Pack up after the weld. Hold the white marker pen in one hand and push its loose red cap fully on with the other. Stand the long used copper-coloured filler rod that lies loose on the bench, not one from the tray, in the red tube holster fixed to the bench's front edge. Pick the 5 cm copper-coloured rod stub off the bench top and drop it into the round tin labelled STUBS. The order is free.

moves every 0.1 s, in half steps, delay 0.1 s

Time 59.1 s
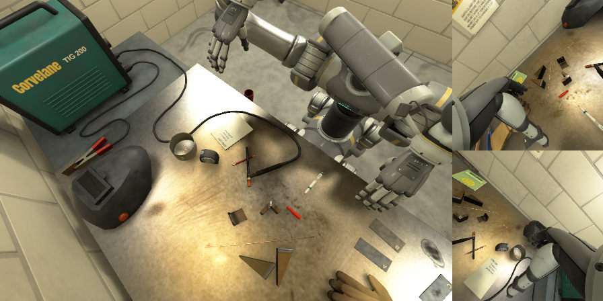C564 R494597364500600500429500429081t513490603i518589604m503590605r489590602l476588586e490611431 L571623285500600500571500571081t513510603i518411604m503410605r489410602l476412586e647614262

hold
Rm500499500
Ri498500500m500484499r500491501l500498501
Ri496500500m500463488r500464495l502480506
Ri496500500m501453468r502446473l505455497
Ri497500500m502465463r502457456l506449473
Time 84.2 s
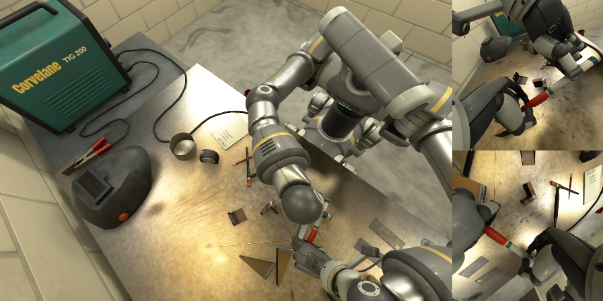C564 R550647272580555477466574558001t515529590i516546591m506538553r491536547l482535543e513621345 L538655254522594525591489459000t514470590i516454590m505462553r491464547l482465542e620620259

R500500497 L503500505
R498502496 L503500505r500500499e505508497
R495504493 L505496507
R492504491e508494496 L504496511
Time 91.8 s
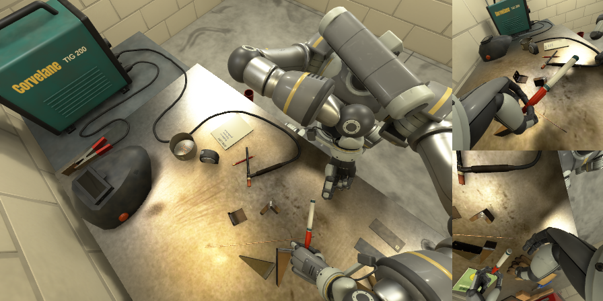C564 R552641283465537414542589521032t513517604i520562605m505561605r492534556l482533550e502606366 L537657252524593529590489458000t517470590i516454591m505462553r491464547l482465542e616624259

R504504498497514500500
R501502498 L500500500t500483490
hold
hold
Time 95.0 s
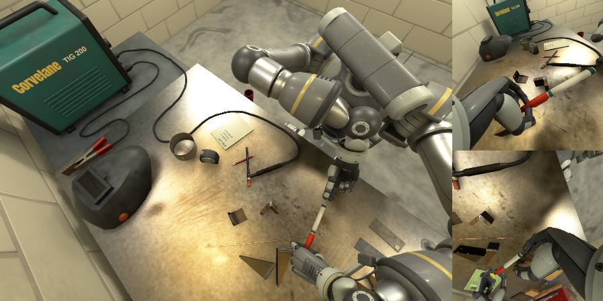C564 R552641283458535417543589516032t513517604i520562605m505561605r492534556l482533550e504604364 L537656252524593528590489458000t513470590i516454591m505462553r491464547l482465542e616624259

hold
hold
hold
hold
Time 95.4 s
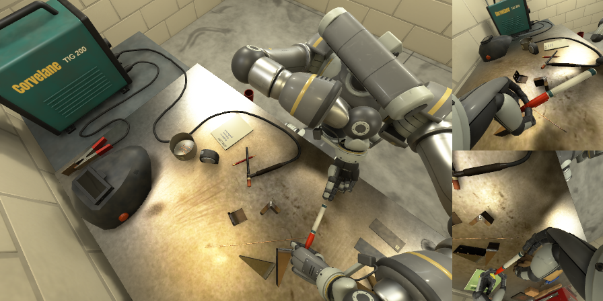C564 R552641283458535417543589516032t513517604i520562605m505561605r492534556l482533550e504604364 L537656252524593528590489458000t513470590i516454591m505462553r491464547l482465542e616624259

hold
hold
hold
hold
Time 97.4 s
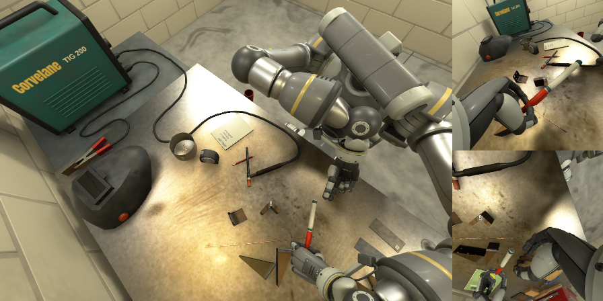C564 R552641283458535417543589516032t513517604i520562605m505561605r492534556l482533550e504604364 L537656252524593528590489458000t516470590i516454591m505462553r491464547l482465542e616624259

hold
hold
hold
hold
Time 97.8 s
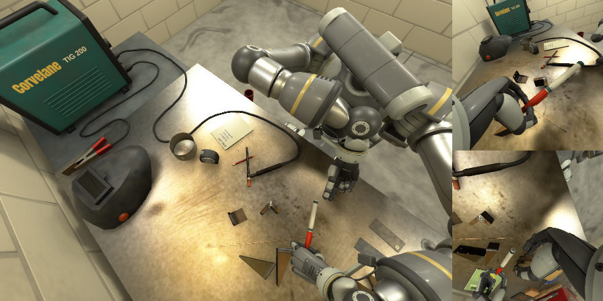C564 R552641283458535417543589516032t513517604i520562605m505561605r492534556l482533550e504604364 L537656252524593528590489458000t516470590i516454591m505462553r491464547l482465542e616624259

hold
hold
hold
hold
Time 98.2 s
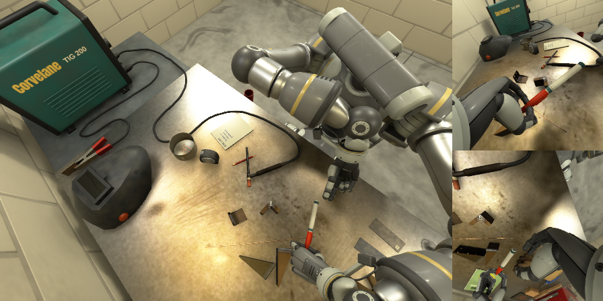C564 R552641283458535417543589516032t513517604i520562605m505561605r492534556l482533550e504604364 L537656252524593528590489458000t516470590i516454591m505462553r491464547l482465542e616624259

hold
hold
hold
hold
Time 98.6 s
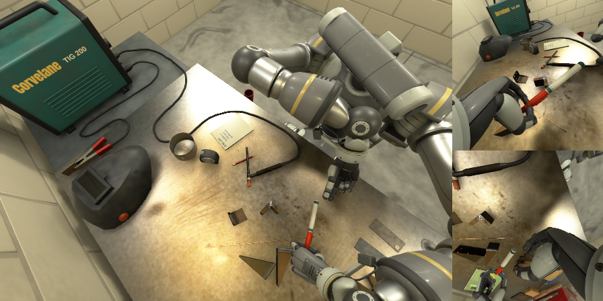C564 R552641283458535417543589516032t513517604i520562605m505561605r492534556l482533550e504604364 L537656252524593528590489458000t516470590i516454591m505462553r491464547l482465542e616624259

hold
Lt502483490
hold
hold
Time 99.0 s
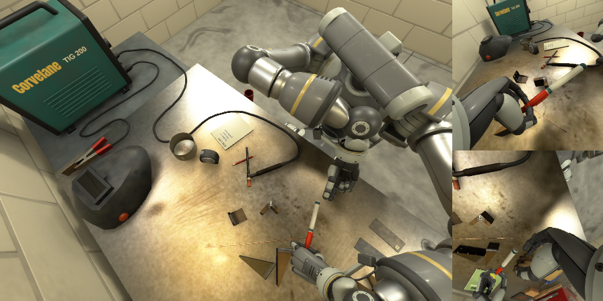C564 R552641283458535417543589516032t513517604i520562605m505561605r492534556l482533550e504604364 L537656252524593528590489458000t515470590i516454591m505462553r491464547l482465542e616624259

hold
hold
hold
hold
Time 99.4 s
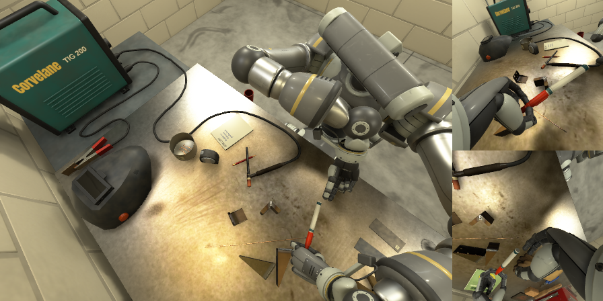C564 R552641283458535417543589516032t513517604i520562605m505561605r492534556l482533550e504604364 L537656252524593528590489458000t515470590i516454591m505462553r491464547l482465542e616624259

hold
hold
hold
R499506502496500502500t500497500i500503500m500503500
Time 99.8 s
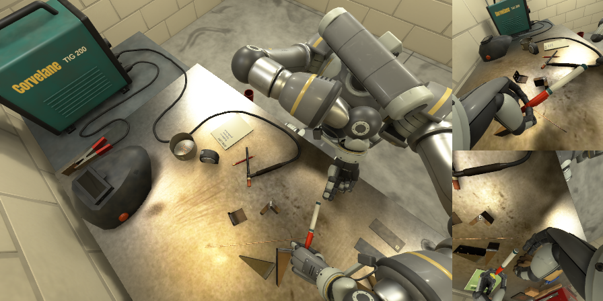C564 R552641283458535417543589516032t513517604i520562605m505561605r492534556l482533550e504604364 L537656252524593528590489458000t515470590i516454591m505462553r491464547l482465542e616624259

R496512502492498504500t500494500i500507500m500507500
R496516502489496504500t500493500i500507500m500508500
R496516502489496504500i500505500
R496516502489496504500
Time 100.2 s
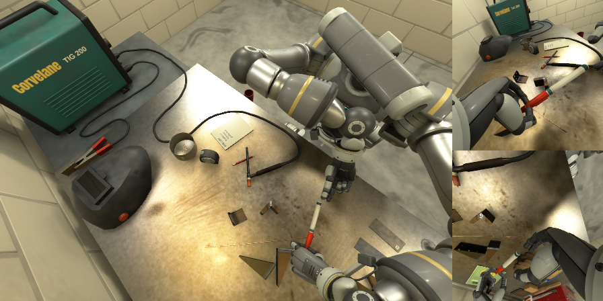C564 R552644283458529414541591510045t513511604i520568605m505568605r492534556l482533550e503605365 L537656252524593528590489458000t515470590i516454591m505462553r491464547l482465542e616624259

R494516501489496504500
R493516496489496504500t500499500
R489516488489496504500
R484514469
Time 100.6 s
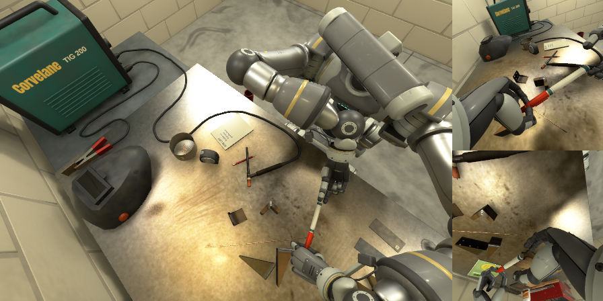C564 R550647282460520410538593504048t513509604i520569605m505570605r492534556l482533550e500608366 L537656252524593528590489458000t515470590i516454591m505462553r491464547l482465542e616624259

R480512452t500503500i500498500m500498500
R476512444t500506500i500495500m500495500e508512481
R476512447t500509500i500492500m500492500
R480508455t500510500i500490500m500490500
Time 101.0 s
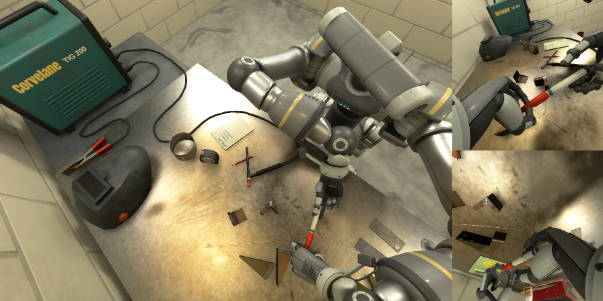C564 R546650273461518410537593503044t513511604i520567605m505568605r492534556l482533550e500612363 L537657251524593529590489458000t515470590i516454591m505462553r491464547l482465542e616624259

R484510463t500503500i500498500m500498500r500500499
R489506478t501510498i500495499m500495499r500500498l500500498
Rt500501500i500497500m500498500r500500499l501500500
Ri500498500m500498500
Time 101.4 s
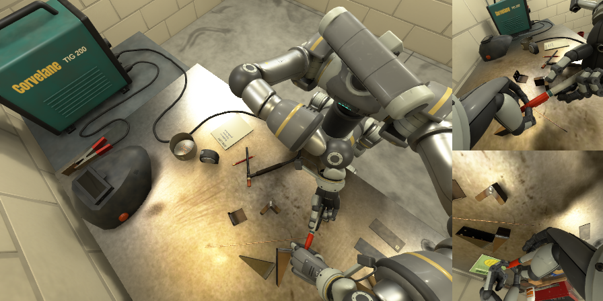C564 R543651265461519410537593503025t513522604i520559605m505560605r492534555l482533549e502614360 L537657251524593529590489458000t514470590i516454591m505462553r491464547l482465542e616624259

Rt500504499i500497499m500497499l501500500 L500500503
Rt500499500i500499500m500499500r500500501
R498500499t500503500i500496500m500496500
Rt499502501
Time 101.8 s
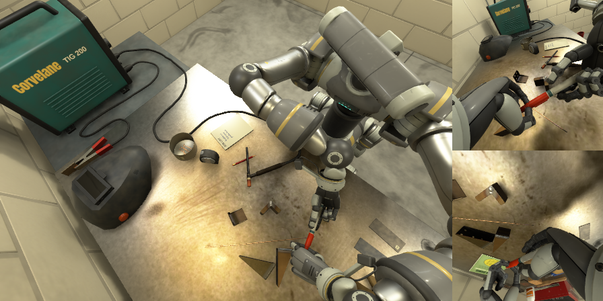C564 R543651265461518410537593503021t513524604i520556605m505557604r492534555l483533550e502614360 L537657251524593529590489458000t513470590i516454591m505462553r491464547l482465542e616624259

Ri500496500m500496500
Rt500503500i500496500m500496500
Rt500505500i500496500m500496500
Ri500496500m500495500
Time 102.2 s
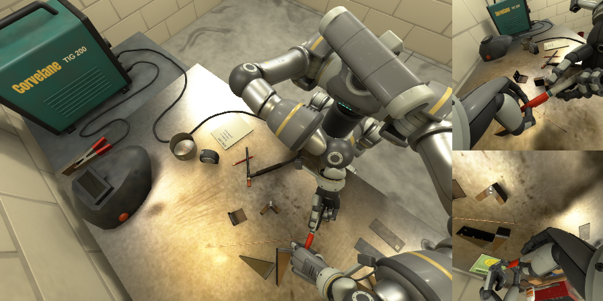C564 R543651265461518410537593503014t513526604i520551605m505553605r492534556l483533550e502614360 L537657251524593529590489458000t513470590i516454591m505462553r491464547l482465542e616624259

Rt500504500i500496500m500501500
Rt500504500i500495500
Rt500504500i500495500
Rt500504500i500495500
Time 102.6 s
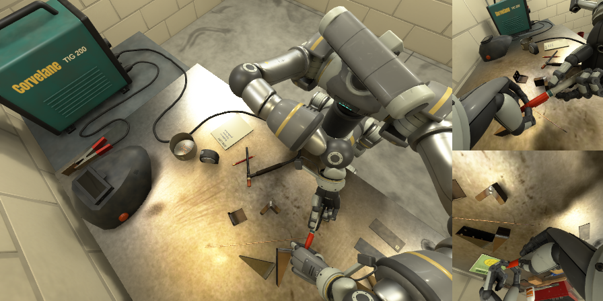C564 R543651265461518410537593503007t513531605i520547606m505553605r492534556l483533550e502614360 L537657252524593529590489458000t513470590i516454591m505462553r491464547l482465542e616624259

Rt500505500i500496500
Rt500504498i499498499m500497499
Rt501512495i498494497m500493497r500500498l500500499
Rt502520490i497491495m500488495l500500498
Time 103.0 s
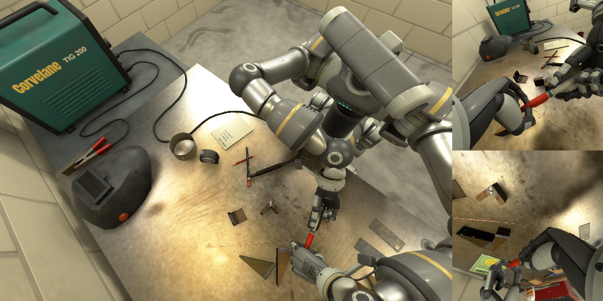C564 R543651265461518410537593503002t513534605i520543606m505554605r492534556l483533550e502614360 L537657252524593529590489458000t513470590i516454591m505462553r491464547l482465542e616624259

Rt502518492i498492496m500489496r500500497
Rl500500498
Rr500500498l501500498
Rt503517492m499489495r500500498
Rt503519492i498493497m499488495r500500498l500500498
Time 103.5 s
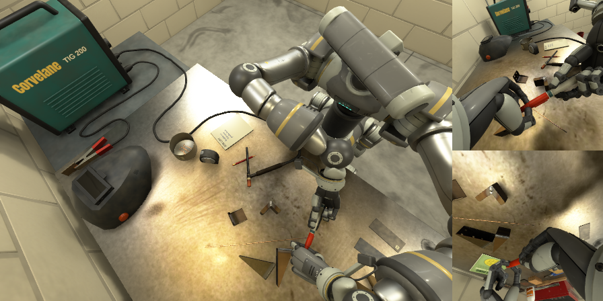C564 R543651265461518410537593503000t512535604i519540604m506553605r492533552l482533547e502614360 L537657252524593529590489458000t513470590i516454591m505462553r491464547l482465542e616624259

Rt504524488i497491495m499486493r500500498
R497500495t504528484i496488494m499483491r500500498l500500498 L502500504
R495500491r500500498l500501498 L504498508
R495502488t506529483i497487493r500501498 L504498511
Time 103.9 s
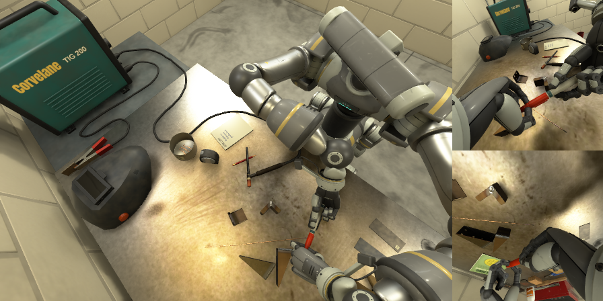C564 R543651265461518410537593503000t512536604i518540604m507553605r492533550l482533545e502614360 L537657252524593528590489458000t512470589i516454591m505462553r491464547l482465542e617624259

R490502487i496489494m495481490 L505498512
R490504487l500501499 L507496514t507484491i504516488
R487504484t508529483r500501499 L506494518
Rt506530482m500484492 Lt505483490i503515489
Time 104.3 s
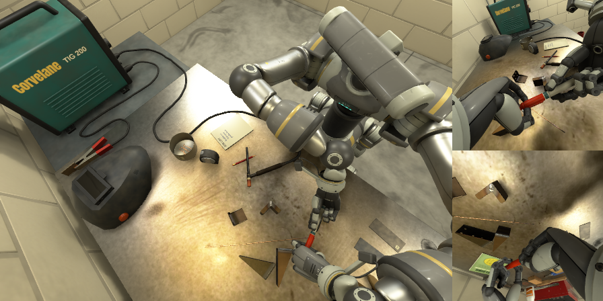C564 R543651264461518410537593503000t511536604i519537603m505552605r492534548l482534543e502615359 L538657253524593529590489459000t512468589i516456590m505462552r491464547l482465542e618624259

R493508489 Lt506482489i503514490
Lt506481488
Rm497484492r499501500 Lt507481489i503514488
Lt508481488i504513487
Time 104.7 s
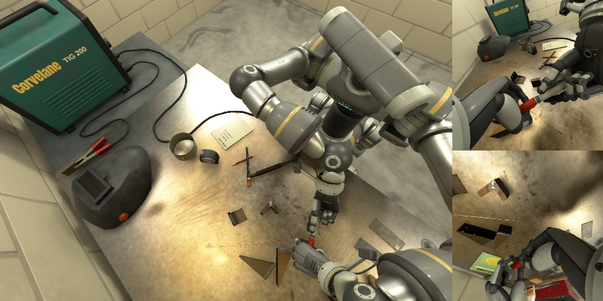C564 R542651263461518410537593502000t511535604i519537603m508552605r492535547l482535543e502615359 L538657254524593528590489458000t510465589i517462590m505461551r491464546l482465542e619624259

hold
R498504496 L500494503
R500502500t507529483r500501499 L499498502i503512488
R502498501t505523488i497493496m501488494 L498502499
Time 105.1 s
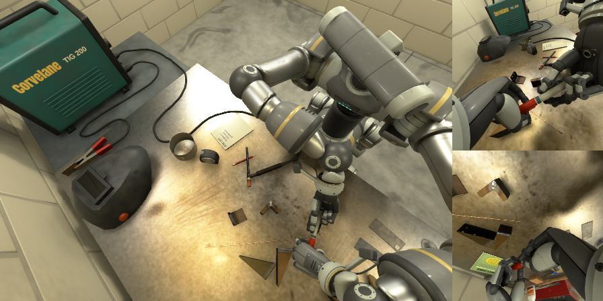C564 R542651263461518410537593502000t511536603i519537603m503552605r491536547l482535543e502615359 L539657254524593529590489458000t509463589i517463589m505461550r491464546l482465542e619624259

Rt501508497i499498499m501496498r500499500
Rt500499500i500501500m500499500r500499500 Lt508483489
Rt500499500m499500500
Rt500499500
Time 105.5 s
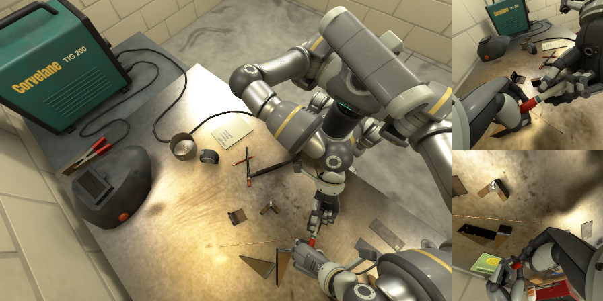C564 R542651263461518410537593503000t511536604i520538603m504553605r491535547l482535543e502615359 L538657254524593528590489458000t509462589i517464589m505461550r491464546l482465542e619624259

Ri500500499m500501499
Rt500498499i500502499m500503499
Rt501493500i501509501m501507500r500500502l500499502 Li503511489
Rt502487500i501515502m501510500r500499503l500499505
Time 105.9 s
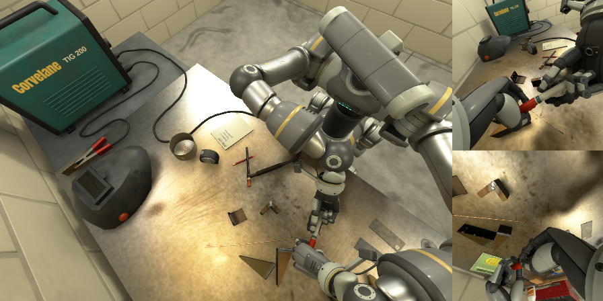C564 R542651263461518410537593503001t510533604i520539602m503554605r491535547l482535543e502615359 L538657254524593528590489458000t509461589i517465588m505461550r491464546l482465542e619624259

Rt502488501i502516503r500499506l500499504
Rt501493501i500511502m501503500
Rm501500500l500500501
Ri499503500m501498500r500500502l501500501
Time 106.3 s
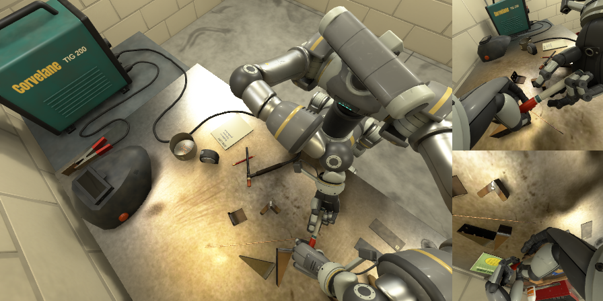C564 R542651263461518410537593503027t512520604i521556605m504563605r491534552l481533547e502615359 L538657254524593528590489458000t509461589i518466588m505461550r491464547l482465542e619624259

Rm501497500r500500503
Rr500500503l500500501
Rm500497500r500500503l500500501
Rl500500501
hold
Rl500500501
hold
Rr500500499
hold
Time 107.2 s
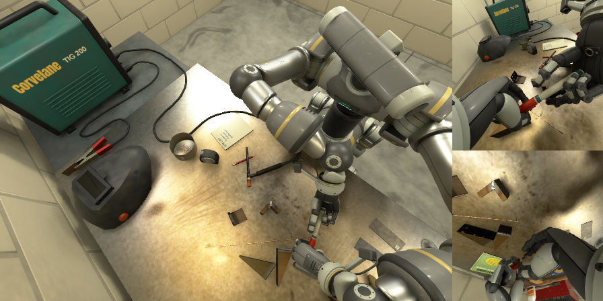C564 R542651263461518410537593503026t512520605i520559605m505559605r491534557l482533550e502615359 L538657254524593528590489458000t509461589i518466588m505461550r491464547l482465542e619624259

R502498501 L500498500
hold
hold
hold
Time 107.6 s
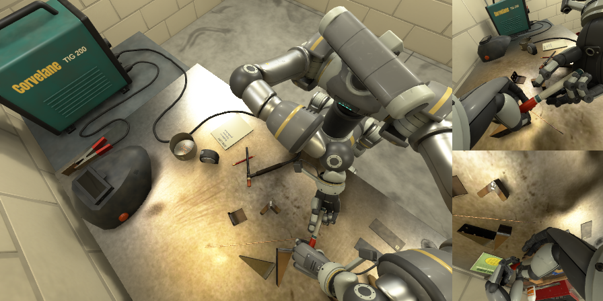C564 R542650263461518410537593503026t512520605i520559605m505559605r492534556l482533550e502615359 L538657254524593528590489458000t509461589i518466588m505461550r491464547l482465542e619624259

Rr501500499 L500500500497500500500
L500498500495500503500
R501500498499498502500 L501494498489500507500
R504500498 L500492497486500507500
R504500498500496500500 L498492499484500507500
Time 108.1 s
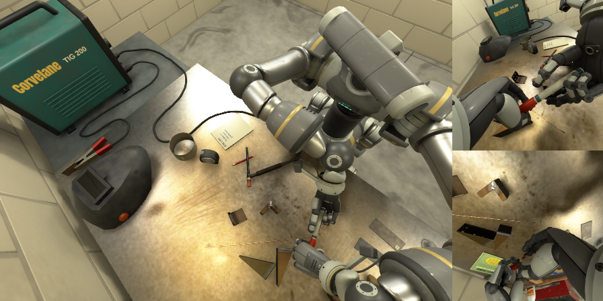C564 R542650263461518410537593502026t512520605i520559605m505559605r492534555l482533550e502615359 L538656254522595524590490459000t509461589i518466588m505461550r491464547l482465542e621623259

R503498500500496500500 L498494499482500509500e522484502
R501498498499498502500 L500494500482500509500
R501498498499498502500r499500500 L500494500485500509500
R501498498 L500496497489500507500
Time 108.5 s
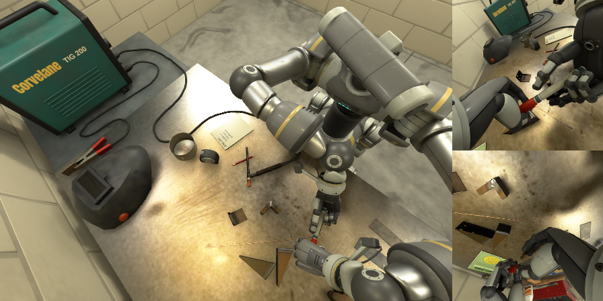C564 R543650263463517409536593503026t512520605i520559605m505559605r492534555l482533550e502615358 L538655253516598511591490460000t509461589i518467588m505461551r491464547l482465542e625620259

R501500498 L498498499492500504500t508484489i502509491
Rl501499500 L500498500
hold
hold
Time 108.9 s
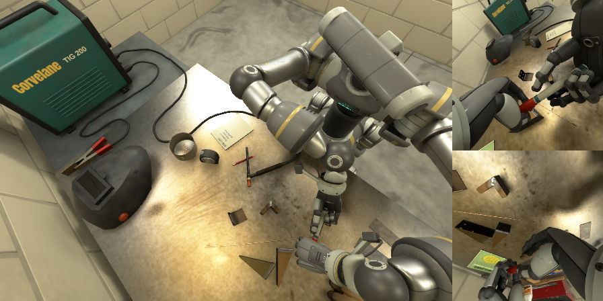C564 R543650262464517408536593503026t512520605i520559605m505559605r492534555l482533550e502615358 L538654253513599505592490461000t510461589i518467587m505461551r491464547l482465542e627619259

R500500500
R500500500500498500500
R500496500500496500500
R503492500501494498500e498494506
R503490500503492497500e498494506
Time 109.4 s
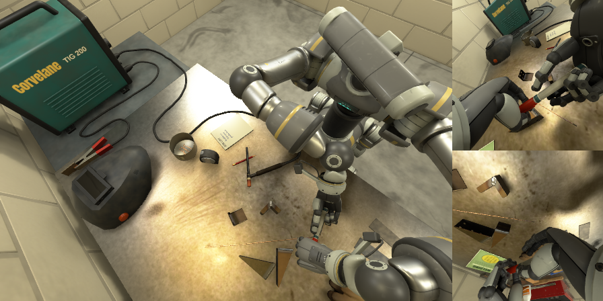C564 R543649262465517408536593504026t512520605i520559605m505559605r492534555l482532550e502615359 L538654253513599505591490461000t510461589i518467587m505461551r491464547l482465542e627619259

R501490498504492495500e498496506
R501492498503494497500
R501496498501496498500
R500500500
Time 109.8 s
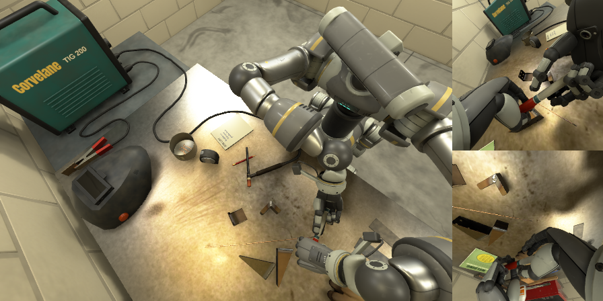C564 R544648262471520406538592508026t512520605i520559605m505559605r492534555l482532550e502614360 L538654253513599505591490461000t510461589i518468587m505461551r491464547l482465542e627619259

hold
hold
Rt500503500i500498500m500499500
Rt500506500i500495500m500496500
R500500500i500495500m500496500
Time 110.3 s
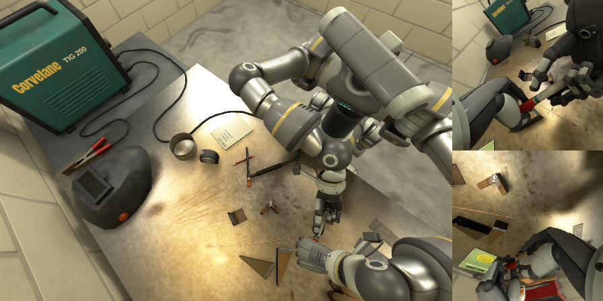C564 R544648262471520406538592508024t512521605i520558605m505558605r492534555l482532550e501614360 L538654253513599505591490461000t510461589i518468587m505461551r491464547l482465542e627619259

Rt500505500i500495500m500496500
Rt500505500i500495500m500496500
Rt500505500i500495500m500496500
Rt500505500i500494500m500496500
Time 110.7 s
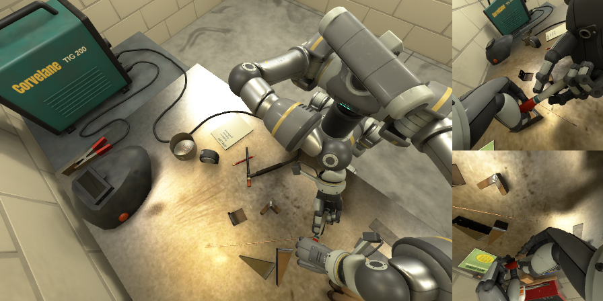C564 R544648262471520406538592508012t513528605i520551605m505553605r492534555l482532550e501614360 L538654253513599505591490461000t510461589i518468587m505461551r491464547l482465542e627619259

Rt500506500i500494500m500495500
Rt500501499i500494500m500498500
Rt500504499i499497500
Rt501510496i499497498m500496498r500500499
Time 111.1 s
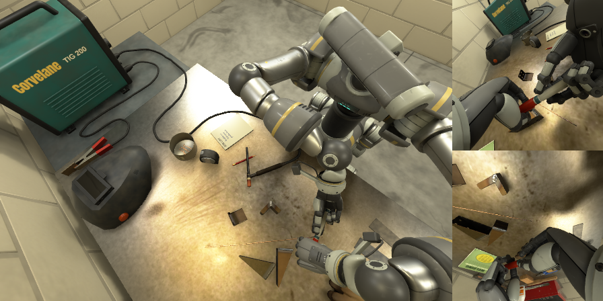C564 R544648262471520406538592508006t513530605i520545606m505550606r492534555l482532550e501614360 L538654253513599505591490461000t510461589i518468587m505461551r491464547l482465542e627619259

Rt501516494i498496497m500494497r500500497l500500498
Rt501518493i499495497m500492496
Rm500491496l501500498
Rt500515494i499497499r500500498l501501498
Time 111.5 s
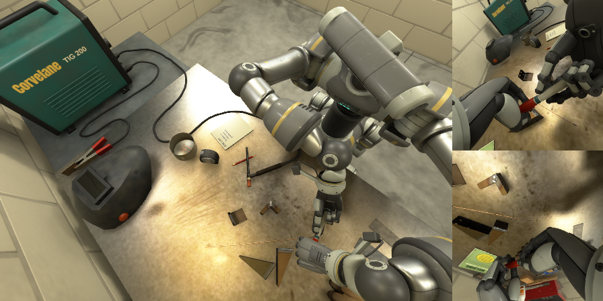C564 R544647262471520406538592508000t514533604i519541603m505550605r492534553l482533548e501614360 L538655253513599505591490461000t510461589i518468587m505461551r491464547l482465542e627619259

Rt500512495i499499499m499492496r500500498
Rr500500498l500500498
Rt499510497i500499500m499493497r500500498l500500498
Rr500500498 Lt507492494i501500497m500502503r500500501l500500501
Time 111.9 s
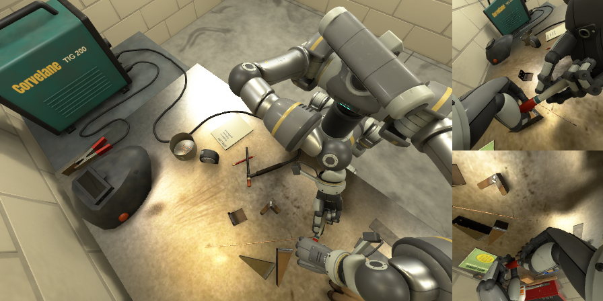C564 R544648262471520406538592508001t514533604i519542603m505550605r492534551l482533546e501614360 L538654253513599505591490461000t510461589i518468587m505461551r491464547l482465542e627619259

Rr500500498l500501498 Lt504507501i498484504m500502507r500501503l500501502
Rt499511496r500501498 Lt503519502i496474505m500503508r500502507l501502506
Lt503520502i497477504m500502511r500501505l501502504
Lt504516501i498482502m500500509l500501502
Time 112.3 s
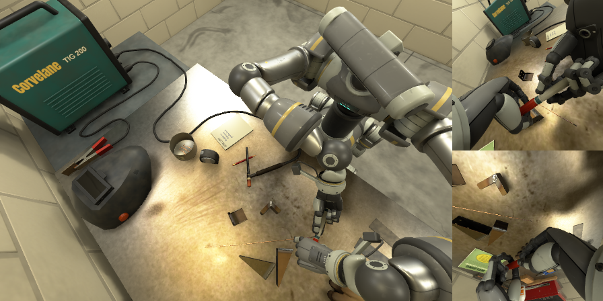C564 R544648262471520406538592508001t513533604i519542604m505550605r492534548l482534544e501614360 L538654253513599505592490461002t511472591i515451591m505464556r491466551l482466546e627619259

Rt499511496m500492496r500501499l500501499 Lt503509500i499493500m500499505r500500502l500500501
Rt499512496i499498499 Lt501503500l500500501
Lt500500499m500501500r500500502
Rm500491496r499501499 Lm500500499l500500501
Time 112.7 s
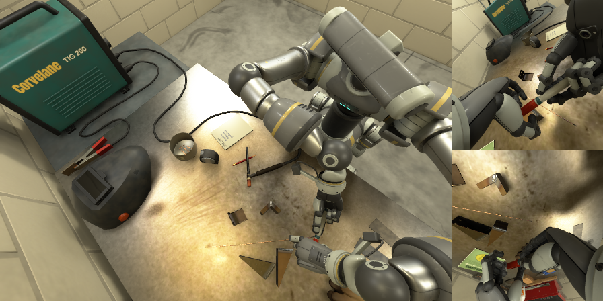C564 R544648262471520406538592508001t513533604i519542604m505551605r492535547l482535543e501614360 L538654253513599505591490461019t514483591i514440591m505463563r491466554l482467548e627619259

Ri500497499 Lt500499500r500500501l500500501
Rt499513495
Rm499490496 L500498500l501500501
hold
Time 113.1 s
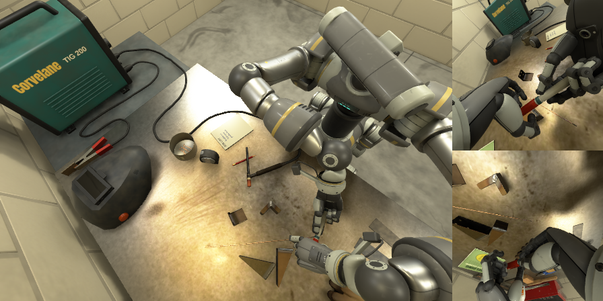C564 R544648262471520406538592508000t513533605i519541604m506551605r491536547l482535543e501614360 L538654253513599505591490461018t514482591i514440591m505463562r491466555l482467549e627619259

L500498500
Rt499514494i499497498 L500498500
Rm500489495 L501496498
L501496498
